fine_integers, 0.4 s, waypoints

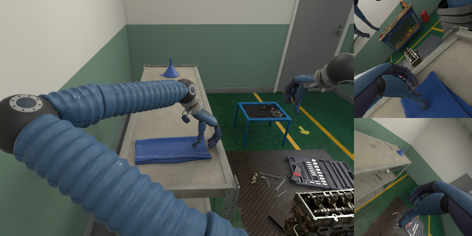R 599 -39 1221, 19 2 -98, 98 10 20, 48, tips 15 10 144, 23 73 142, 6 73 142, -10 73 137. L 566 300 1073, -1 10 -99, -5 99 11, 48, tips 15 -10 144, 23 -73 142, 6 -73 142, -10 -73 137. Camera -133 423 1616, 86 -3 -52, -3 -100 0
59906,-3947,122091,20113,22256,2162,4765,1483,1014,14399,2329,7298,14232,625,7260,14167,-1045,7307,13743,56591,29977,107318,788,-31282,-1650,4767,1464,-1006,14436,2302,-7259,14208,620,-7288,14212,-1042,-7308,13742

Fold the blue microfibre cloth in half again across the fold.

59867,-4011,122110,20110,22262,2169,4747,1489,960,14402,2362,7268,14259,622,7263,14162,-1043,7322,13747,56592,29980,106284,791,-31294,-1651,4752,1471,-997,14436,2302,-7275,14211,617,-7216,14188,-1040,-7324,13746
